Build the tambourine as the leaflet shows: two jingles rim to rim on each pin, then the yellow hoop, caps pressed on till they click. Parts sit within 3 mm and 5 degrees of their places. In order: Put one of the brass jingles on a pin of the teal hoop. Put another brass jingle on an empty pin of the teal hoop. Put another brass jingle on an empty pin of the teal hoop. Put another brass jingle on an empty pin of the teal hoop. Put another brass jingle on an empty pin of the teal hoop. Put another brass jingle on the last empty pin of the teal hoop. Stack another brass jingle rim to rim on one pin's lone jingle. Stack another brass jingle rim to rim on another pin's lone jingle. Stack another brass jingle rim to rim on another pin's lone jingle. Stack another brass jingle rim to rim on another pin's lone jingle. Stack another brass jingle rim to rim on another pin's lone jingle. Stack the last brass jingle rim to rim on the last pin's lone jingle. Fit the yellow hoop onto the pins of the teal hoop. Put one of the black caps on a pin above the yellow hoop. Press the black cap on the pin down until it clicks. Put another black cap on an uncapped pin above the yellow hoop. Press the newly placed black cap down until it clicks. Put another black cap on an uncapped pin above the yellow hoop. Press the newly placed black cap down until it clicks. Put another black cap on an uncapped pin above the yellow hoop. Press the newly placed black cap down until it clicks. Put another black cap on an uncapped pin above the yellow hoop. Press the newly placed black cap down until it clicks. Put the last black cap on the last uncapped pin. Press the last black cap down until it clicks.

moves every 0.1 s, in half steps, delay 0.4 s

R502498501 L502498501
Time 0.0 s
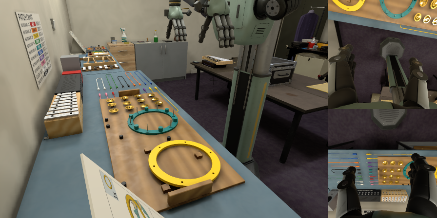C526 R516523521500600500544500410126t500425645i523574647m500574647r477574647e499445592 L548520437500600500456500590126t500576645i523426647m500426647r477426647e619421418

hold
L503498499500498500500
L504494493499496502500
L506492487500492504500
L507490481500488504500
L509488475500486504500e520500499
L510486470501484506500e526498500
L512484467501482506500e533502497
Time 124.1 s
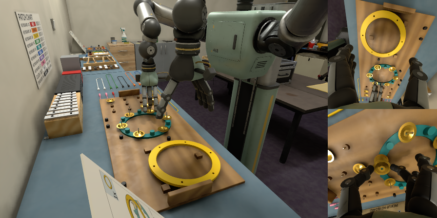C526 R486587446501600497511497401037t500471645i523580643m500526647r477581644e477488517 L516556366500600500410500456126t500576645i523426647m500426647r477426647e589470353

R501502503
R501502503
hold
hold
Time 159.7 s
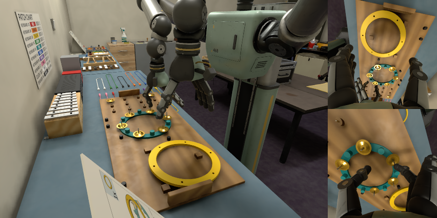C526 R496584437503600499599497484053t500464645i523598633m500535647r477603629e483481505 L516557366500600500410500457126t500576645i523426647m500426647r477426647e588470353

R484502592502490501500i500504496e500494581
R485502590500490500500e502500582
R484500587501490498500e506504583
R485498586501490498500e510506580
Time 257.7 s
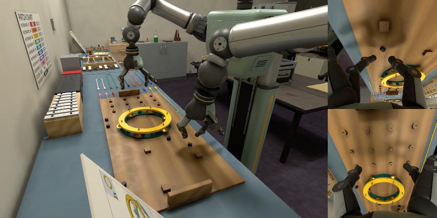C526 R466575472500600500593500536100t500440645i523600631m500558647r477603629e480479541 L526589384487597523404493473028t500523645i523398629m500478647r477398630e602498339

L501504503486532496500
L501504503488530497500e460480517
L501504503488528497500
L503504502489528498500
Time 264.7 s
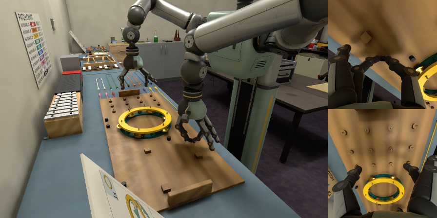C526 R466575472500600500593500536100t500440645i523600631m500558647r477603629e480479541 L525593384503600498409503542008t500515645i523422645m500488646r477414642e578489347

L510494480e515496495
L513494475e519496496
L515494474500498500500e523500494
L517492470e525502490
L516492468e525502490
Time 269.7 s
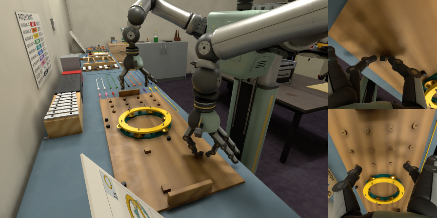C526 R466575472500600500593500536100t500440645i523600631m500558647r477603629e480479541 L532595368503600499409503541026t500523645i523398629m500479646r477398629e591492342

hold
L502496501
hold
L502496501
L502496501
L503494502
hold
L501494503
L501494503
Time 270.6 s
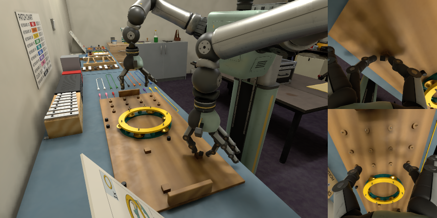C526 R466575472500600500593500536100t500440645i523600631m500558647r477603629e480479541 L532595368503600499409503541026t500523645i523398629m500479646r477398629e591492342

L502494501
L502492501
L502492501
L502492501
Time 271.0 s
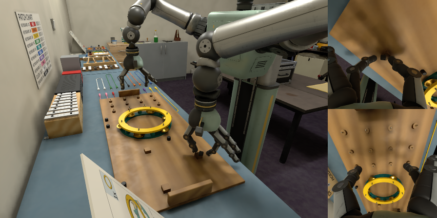C526 R466575472500600500593500536100t500440645i523600631m500558647r477603629e480479541 L532594368503600499409503541026t500523645i523398629m500479646r477398629e592491342

L502492501500498500500
L502492501502494501500
L500492500506484502500
L500492500509474504500
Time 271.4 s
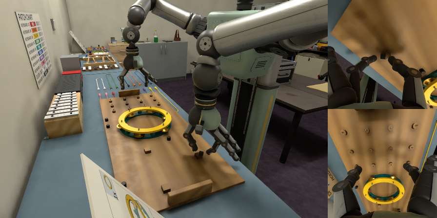C526 R466575472500600500593500536100t500440645i523600631m500558647r477603629e480479541 L532593368503600499409503541026t500523645i523398629m500479646r477398629e592491342

L503492499511468505500
L504492500511466505500
L502492501511466505500e528508494
L502492501511466505500
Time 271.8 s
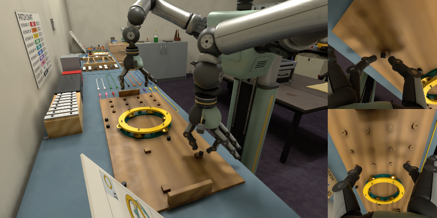C526 R466575472500600500593500536100t500440645i523600631m500558647r477603629e480479541 L532591368502600501406502535026t500523645i523398629m500479646r477398629e594491342

L502492501513466506500
L503492502513466506500
L504492500511466505500
L503492499511464505500
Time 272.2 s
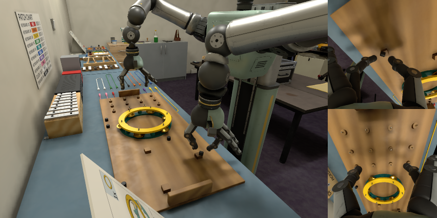C526 R466575472500600500593500536100t500440645i523600631m500558647r477603629e480479541 L532590368497600509401496511026t500523645i523398629m500479646r477398629e600494340

L503494499513464506500
L504496500513466506500
L506500502511466505500
L505504503511466505500
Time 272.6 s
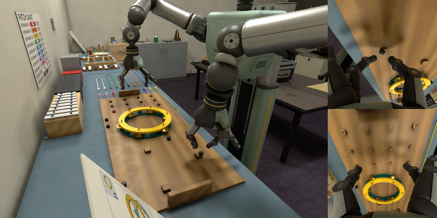C526 R466575472500600500593500536100t500440645i523600631m500558647r477603629e480479541 L532588368490598517401493485026t500523645i523398629m500479646r477398629e609497339

L503504502511466505500
L503504499511468505500
L503504502511468505500
L502504504511468505500
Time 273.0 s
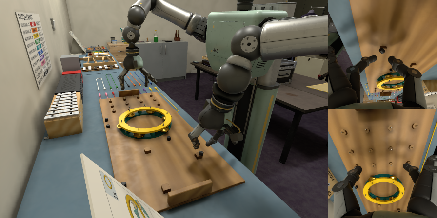C526 R466575472500600500593500536100t500440645i523600631m500558647r477603629e480479541 L533588368481596522410492458026t500523645i523398629m500479646r477398629e617502338

L503504502511470505500
L503506502511470505500
L503506502509470504500
L503504502509472504500
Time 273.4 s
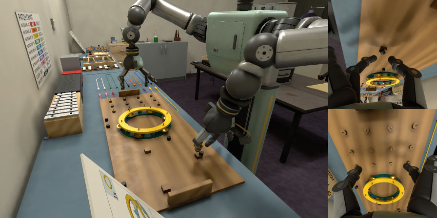C526 R466575472500600500593500536100t500440645i523600631m500558647r477603629e480479541 L533589368472593524423494436026t500523645i523398629m500479646r477398629e625507338

L503504502508474505500
L502504501508476505500
L502504501508478503500
L501502503506482502500
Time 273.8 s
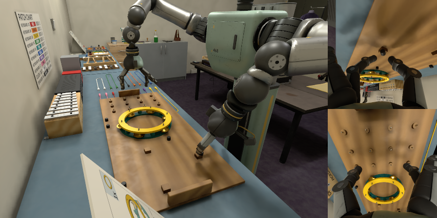C526 R466575472500600500593500536100t500440645i523600631m500558647r477603629e480479541 L533591368465590524438497422026t500523645i523398629m500479646r477398629e632511339

L501502503
hold
L501502503
hold
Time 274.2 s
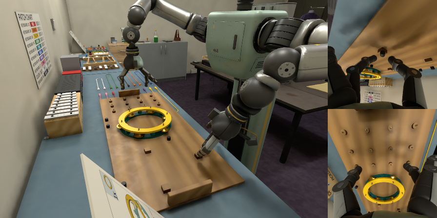C526 R466575472500600500593500536100t500440645i523600631m500558647r477603629e480479541 L533592368457587523456502410026t500523645i523398629m500479646r477398629e637515341

hold
L502500504
hold
L503500502
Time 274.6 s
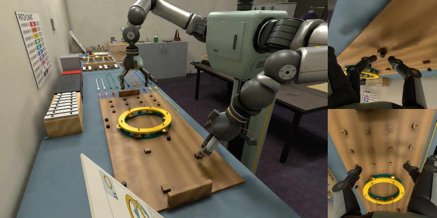C526 R466575472500600500593500536100t500440645i523600631m500558647r477603629e480479541 L533593368456587522460502409026t500523645i523398629m500479646r477398629e638515341

hold
hold
hold
hold
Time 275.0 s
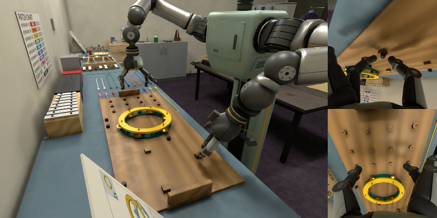C526 R466575472500600500593500536100t500440645i523600631m500558647r477603629e480479541 L533593368456587522459502409026t500523645i523398629m500479646r477398629e638515341

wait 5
L499500502
L499502502
L502504501
L502506501
L502508501
L502508501
L502504501499498502500
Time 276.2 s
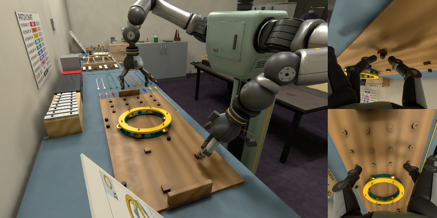C526 R466575472500600500593500536100t500440645i523600631m500558647r477603629e480479541 L533594368456587522459502409026t500523645i523398629m500479646r477398629e637515341

L499502502
L501500503500500500500
hold
hold
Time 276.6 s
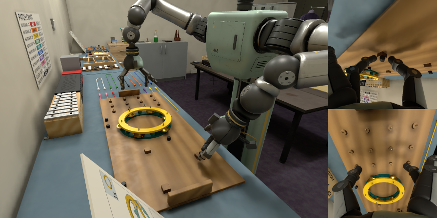C526 R466575472500600500593500536100t500440645i523600631m500558647r477603629e480479541 L533596368456587522459502409026t500523645i523398629m500479646r477398629e637515341

hold
hold
hold
hold
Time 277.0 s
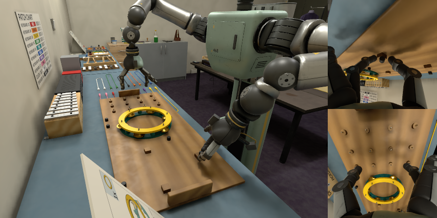C526 R466575472500600500593500536100t500440645i523600631m500558647r477603629e480479541 L533596368455587522460502408026t500523645i523398629m500479646r477398629e637515341

Lt500497500m500503500
L501498503t500496500m500504500
Lt500496500m500504500
Lt500496500m500504500
Lt500496500m500504500
Lt500496500m500504500
Lt500496500m500504500
Lt500496500m500504500
Lt500496500m500505500
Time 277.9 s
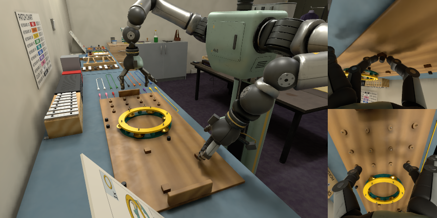C526 R466575472500600500593500536100t500440645i523600631m500558647r477603629e480479541 L533596368455587522460502408017t500519645i523398629m500484646r477398629e637515341

Lt500498499i500501501m500504498r500500501
Lt500496498i500504504m500509496r500505504
Lt500495497i500506505m500510495r500506505
Lt500494497i500506505m500510496r500508507
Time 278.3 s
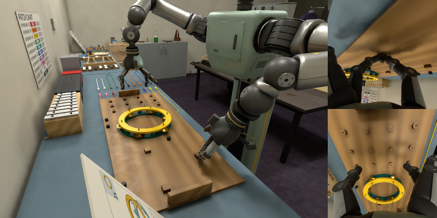C526 R466575472500600500593500536100t500440645i523600631m500558647r477603629e480479541 L533596368455587522460502408011t500515645i523398629m500487647r477398629e637515341

Lt500494498i500506505r500506505
Li500506505r500504503
Li500507505r500504503
hold
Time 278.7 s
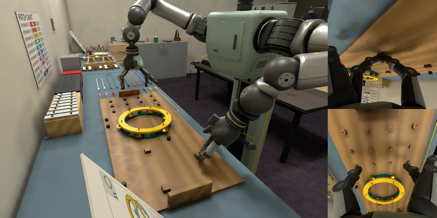C526 R466575472500600500593500536100t500440645i523600631m500558647r477603629e480479541 L533596368455587522460502408009t500515644i523402633m500488646r477405635e637515341

hold
Li500504503
Li500505503
hold
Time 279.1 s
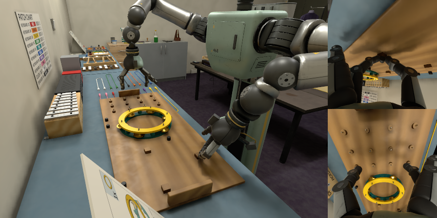C526 R466575472500600500593500536100t500440645i523600631m500558647r477603629e480479541 L533596368455587522460502408009t500514644i523409639m500488646r477410639e637515341

Li500501500
Li500501500
Li500502501
Li500504502
hold
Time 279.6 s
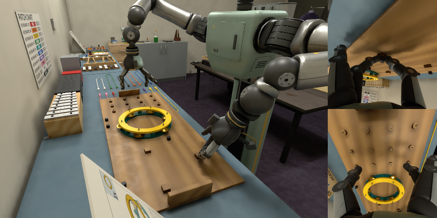C526 R466575472500600500593500536100t500440645i523600631m500558647r477603629e480479541 L533596368455587522460502408009t500514644i523416642m500488646r477411640e637515341

L501496503
L501494503i500503501
L501492503
L502490501
L502490501i500502501
hold
L501496503
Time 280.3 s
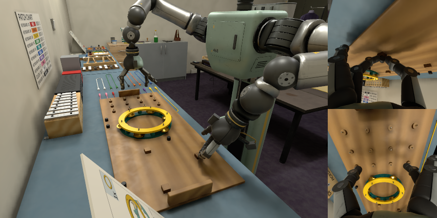C526 R466575472500600500593500536100t500440645i523600631m500558647r477603629e480479541 L533596368455587522460502408009t500514644i523419644m500488646r477411640e637515341

hold
hold
hold
hold
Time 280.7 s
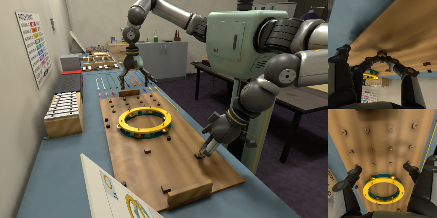C526 R466575472500600500593500536100t500440645i523600631m500558647r477603629e480479541 L533594368455587522460502408009t500514644i523422645m500488646r477411640e638515341

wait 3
L502496504
L502494504
L501490503
L500488500498506496500
L502486501497512493500
L499482502497514491500
L499480502493514488500
L499478502493516488500
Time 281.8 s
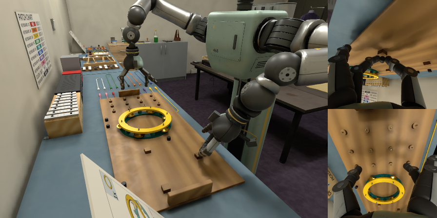C526 R466575472500600500593500536100t500440645i523600631m500558647r477603629e480479541 L533593368455587522460502408009t500514644i523422645m500488646r477411640e638515341

L498474503493518488500
L495472504491520487500
L492474505490522486500
L490474508489522488500e437458498
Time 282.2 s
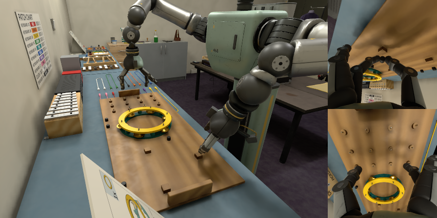C526 R466575472500600500593500536100t500440645i523600631m500558647r477603629e480479541 L533591368462590523452502412009t500514644i523422645m500488646r477411640e632512340

L485474512489522488500
L479478515487524487500
L475484517485524486500
L472488518484524487500
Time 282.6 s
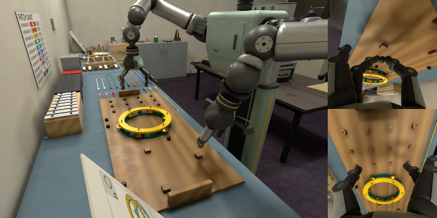C526 R466575472500600500593500536100t500440645i523600631m500558647r477603629e480479541 L533585368475594522439502421009t500514644i523422645m500488646r477411640e622506338

L471490519484526487500
L472490522484526487500
L469490523483526489500e416462531
L469492523482528491500e417454540
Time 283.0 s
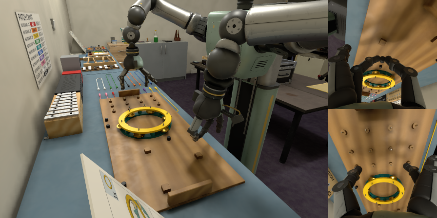C526 R466575472500600500593500536100t500440645i523600631m500558647r477603629e480479541 L528581370488598516426502432009t500514644i523422645m500488646r477411640e607497339

L468490524481528493500e418448550
L468488524478528493500e422452552
L469490523478528493500e425458557
L469492523478528493500e428456563
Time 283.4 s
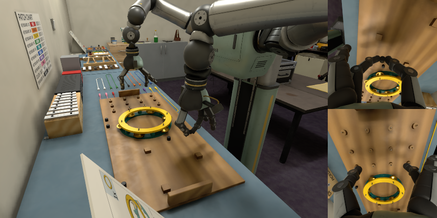C526 R466575472500600500593500536100t500440645i523600631m500558647r477603629e480479541 L522579374499600505415502448009t500514644i523422645m500488646r477411640e589489344

L467492522479528496500e434466562
L464492522478530498500e438478560
L467496522478528498500e443486559
L469498523477528499500
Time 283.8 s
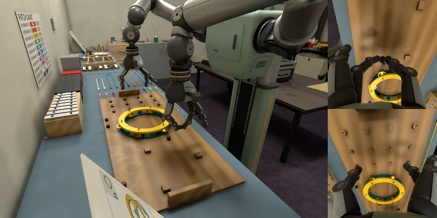C526 R466575472500600500593500536100t500440645i523600631m500558647r477603629e481479541 L515577379504599489405501468009t500514644i523422645m500488646r477411640e572478355

L470498524478528500500
L470500524478528500500e456486562
L469502523477528502500e458478573
L470502521478528505500e464484567
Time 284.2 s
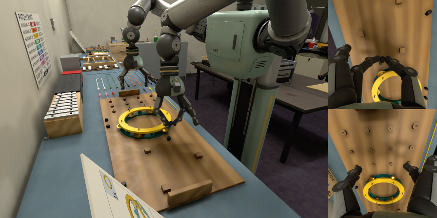C526 R466575472500600500593500536100t500440645i523600631m500558647r477603629e481479541 L507576383503596473401500488009t500514644i523422645m500488646r477411640e559472368

L473502520480528506500
L475504520480528506500
L475504520478526508500
L474504519480526509500
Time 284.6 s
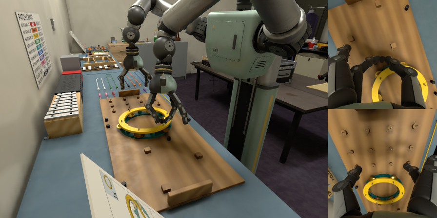C526 R466575472500600500593500536100t500440645i523600631m500558647r477603629e480479541 L499576387496590457400500510009t500514644i523422645m500488646r477411640e550469382

L474504519482526510500
L478504516482524510500
L480504513482524510500
L480504513484524511500
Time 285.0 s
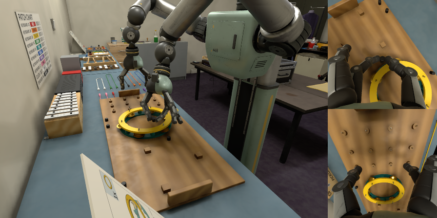C526 R466575472500600500593500536100t500440645i523600631m500558647r477603629e480479541 L493577392482582445405499530009t500514644i523422645m500488646r477411640e544468393

L480504513486522510500
L484506511486522510500
L485510509486522510500
L487514509488520511500e482526517
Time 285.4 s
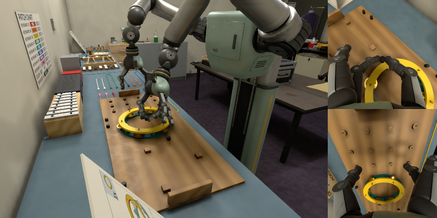C526 R466575472500600500593500536100t500440645i523600631m500558647r477603629e480479541 L487578395466572440412498548009t500514644i523422645m500488646r477411640e539470402

L491516506488518511500e482530512
L498518503491516511500
L503516499492514509500
L506514499492514509500
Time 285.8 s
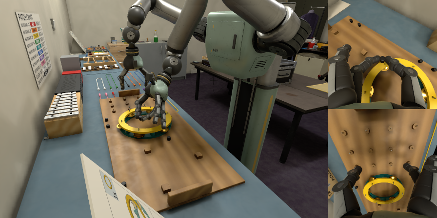C526 R466575472500600500593500536100t500440645i523600631m500558647r477603629e480479541 L482580398451562439422498562009t500514644i523422645m500488646r477411640e536473408

L504512498492512509500
L503510499497508505500
L503508499
L503504499
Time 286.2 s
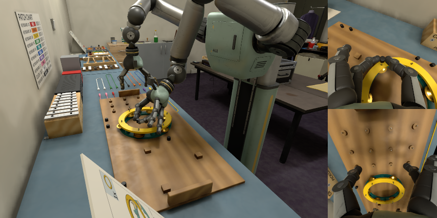C526 R466575472500600500593500536100t500440645i523600631m500558647r477603629e481479541 L480583399439554442430498571009t500514644i523422645m500488646r477411640e533478411

L503502499
L503500499
L503500499
hold
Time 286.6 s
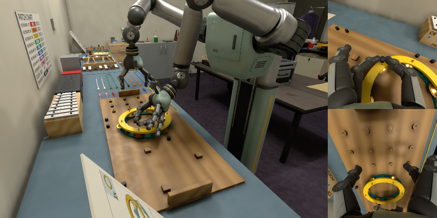C526 R466575472500600500593500536100t500440645i523600631m500558647r477603629e481479541 L480586399434550444435497576009t500514644i523422645m500488646r477411640e531482413

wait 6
L504498498t500494498m500508498
hold
hold
Lm500509496
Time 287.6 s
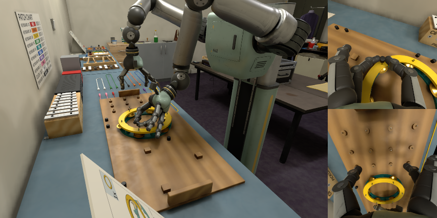C526 R466575472500600500593500536100t500440645i523600631m500558647r477603629e481479541 L480586399434550444435497576009t500514644i523422645m500488646r477411640e531482413

Lt500496499i500498499m500507498
Lt500498499i500494497m500505498r500497498
L503500499i500491495r500496497
L503502499i500491495r500495496
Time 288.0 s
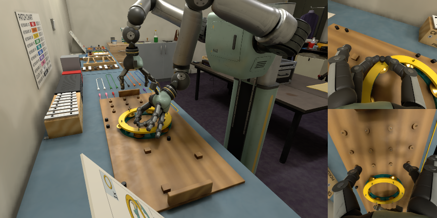C526 R466575472500600500593500536100t500440645i523600631m500558647r477603629e481479541 L480586398434550444435497576009t500514644i523422645m500487647r477411640e531482413

L502504501i500493496r500496497
L503506502
L504508500i500497498r500496497
L503506499
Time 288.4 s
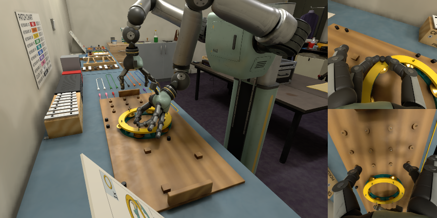C526 R466575472500600500593500536100t500440645i523600631m500558647r477603629e481479541 L480586398434550444435497576009t500515644i523417642m500487647r477409638e531482413

L502504501
L502502501
hold
hold
